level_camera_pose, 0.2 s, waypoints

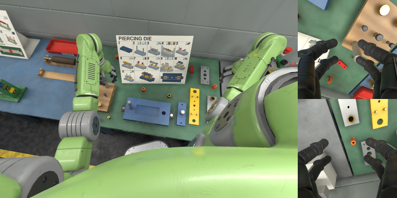R 428 640 372, 0 100 0, -92 0 39, 66, tips 18 -41 147, 18 41 147, -18 41 147, -18 -41 147. L -225 663 393, 1 100 -1, -94 0 -33, 35, tips 18 25 147, 18 -26 147, -18 -25 146, -18 25 147. Base. Head -13 67. Camera 830, 0 92 39, 100 0 0
R607660343500600500408500539066t500500500i500500500m500500500r500500500 L444666348501600499406500467035t500500500i500500500m500500500r500500500 B500500500 E500500

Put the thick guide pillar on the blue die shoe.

L436665355500600500403500477035i500501500
